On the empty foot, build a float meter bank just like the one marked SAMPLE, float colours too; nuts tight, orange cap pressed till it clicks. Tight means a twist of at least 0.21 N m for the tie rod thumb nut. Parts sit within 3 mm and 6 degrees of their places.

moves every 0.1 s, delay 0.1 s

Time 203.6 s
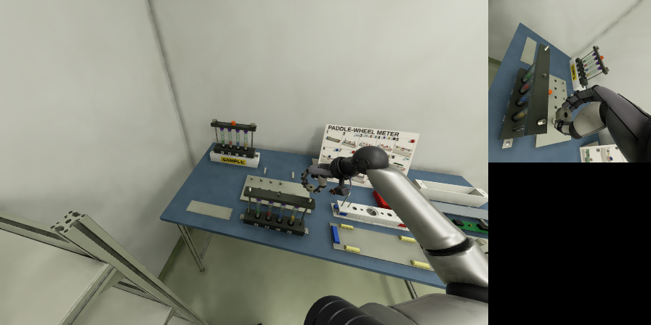C540 R555601340499600500441499580023t513521604i520556605m505558605r492536547e600587261 E476540

R498509487
R498508494499500500500
hold
hold
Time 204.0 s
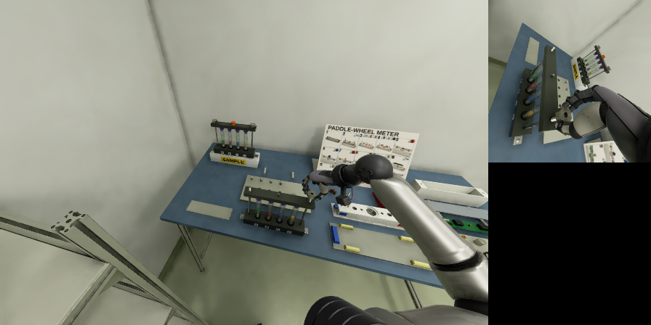C540 R555604337499600500441499581023t513521604i520556605m505558605r492536547e600588258 E476540

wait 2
R500500500
R500502500
R500503500
R500505499
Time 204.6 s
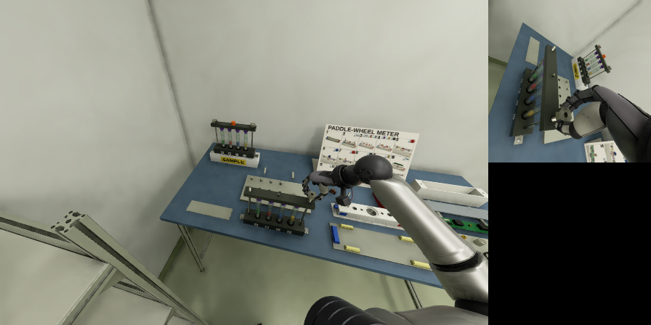C540 R555604337499600499441500581023t513521604i520556605m505558605r492536547e600588257 E476540

R500505499
R499506499
R499506500
R499506500
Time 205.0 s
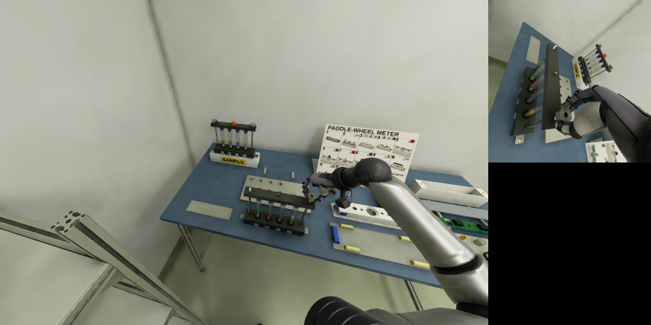C540 R556606336499600500441499581023t513521604i520556605m505558605r492536547e600589257 E476540

R499506500t503513497m499493498r500501499
R499506500
hold
hold
